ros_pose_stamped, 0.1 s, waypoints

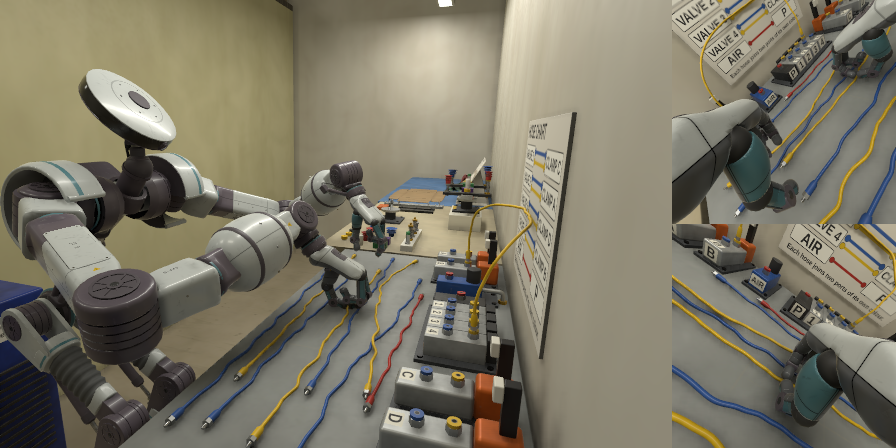R 759 26 0, 5 1 -100, 100 4 5, 0, tips 24 48 133, 27 68 136, 9 55 93. L 736 308 73, 0 0 -100, -90 44 0, 41, tips 21 -16 147, 22 -101 148, 9 -54 93. Base. Camera 1027 -892 433, -30 93 -22, 95 32 1
right_pose: {position: {x: 0.7589, y: 0.0258, z: -0.0003}, orientation: {x: 0.692, y: 0.721, z: 0.020, w: 0.016}}
right_gripper: {position: 0.0000}
right_thumb: {thumb_x: 0.0241, thumb_y: 0.0478, thumb_z: 0.1333}
right_index: {index_x: 0.0273, index_y: 0.0682, index_z: 0.1357}
right_middle: {middle_x: 0.0086, middle_y: 0.0546, middle_z: 0.0929}
left_pose: {position: {x: 0.7357, y: 0.3084, z: 0.0725}, orientation: {x: -0.530, y: 0.848, z: 0.000, w: 0.000}}
left_gripper: {position: 0.0410}
left_thumb: {thumb_x: 0.0212, thumb_y: -0.0159, thumb_z: 0.1470}
left_index: {index_x: 0.0217, index_y: -0.1006, index_z: 0.1479}
left_middle: {middle_x: 0.0088, middle_y: -0.0539, middle_z: 0.0928}
base: {forward: 0.0000, left: 0.0000, turn_left: 0.000}

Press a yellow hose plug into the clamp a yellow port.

right_pose: {position: {x: 0.7585, y: 0.0255, z: -0.0029}, orientation: {x: 0.692, y: 0.722, z: 0.018, w: 0.015}}
right_thumb: {thumb_x: 0.0242, thumb_y: 0.0510, thumb_z: 0.1331}
right_index: {index_x: 0.0279, index_y: 0.0637, index_z: 0.1350}
right_middle: {middle_x: 0.0088, middle_y: 0.0547, middle_z: 0.0935}
left_pose: {position: {x: 0.7365, y: 0.3082, z: 0.0724}, orientation: {x: -0.530, y: 0.848, z: -0.001, w: -0.001}}
left_gripper: {position: 0.0405}
left_thumb: {thumb_x: 0.0209, thumb_y: -0.0160, thumb_z: 0.1469}
left_index: {index_x: 0.0216, index_y: -0.1010, index_z: 0.1477}
left_middle: {middle_x: 0.0089, middle_y: -0.0539, middle_z: 0.0929}
base: {forward: 0.0007, left: -0.0002, turn_left: 0.000}
